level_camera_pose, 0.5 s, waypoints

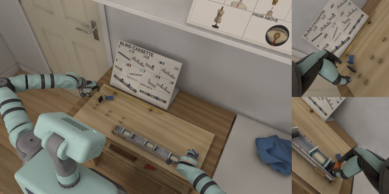R 192 1048 441, -5 100 3, 50 0 86, 11, tips 13 22 104, 13 54 105, 6 38 53. L -295 1003 828, 0 100 0, -67 0 -75, 31, tips 13 -10 104, 13 -69 105, 5 -37 62. Base. Camera 1128, 0 78 62, 100 0 0
R548762360495600503550500586011t500500500i500500500m500500500 L426751457500600500433500425031t500500500i500500500m500500500 B500500500

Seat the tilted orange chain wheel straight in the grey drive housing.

R549765360479597512550500586000t502516495i503485495 Lt500499500
